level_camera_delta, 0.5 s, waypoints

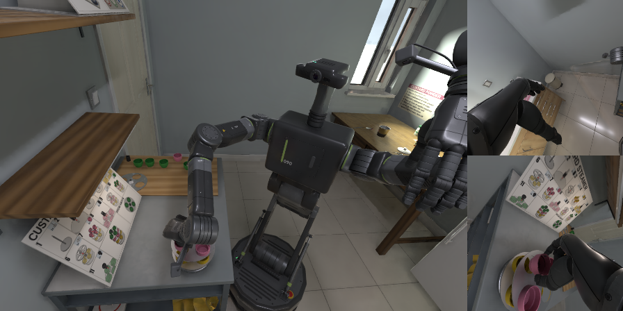R -117 645 423, 13 94 31, -92 0 39, 29, tips 15 16 125, 15 74 125, 6 45 63, -10 43 56, -22 41 51. L 318 204 272, 0 100 0, 56 0 83, 96, tips 15 12 123, 21 -106 124, 4 -106 125, -13 -107 122, -28 -104 102. Base. Camera 783, 5 56 83, 100 -9 0

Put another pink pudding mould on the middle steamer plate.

R499514500500500500485t501511499i501490499m500499500r500499500l501499500 L500500500 B500500500
